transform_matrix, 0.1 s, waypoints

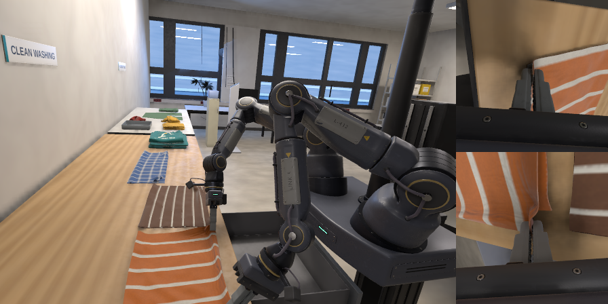R 448 -157 824, 6 50 -86, -5 -86 -51, 2. L 452 163 821, 59 -1 -81, 81 0 59, 3. Base. Camera 591 600 1318, -22 -94 -28, -98 21 7
right matrix: 0.997 -0.053 0.063 0.448 -0.077 -0.860 0.505 -0.157 0.027 -0.508 -0.861 0.824; gripper: 0.002
left matrix: 0.003 0.810 0.586 0.452 1.000 0.003 -0.008 0.163 -0.008 0.586 -0.810 0.821; gripper: 0.003
base: 0.000 0.000 0.000

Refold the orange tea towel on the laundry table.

right matrix: 0.997 -0.055 0.063 0.445 -0.079 -0.864 0.497 -0.160 0.027 -0.500 -0.865 0.822; gripper: 0.000
left matrix: 0.000 0.815 0.579 0.452 1.000 0.000 -0.001 0.165 -0.001 0.579 -0.815 0.820; gripper: 0.001
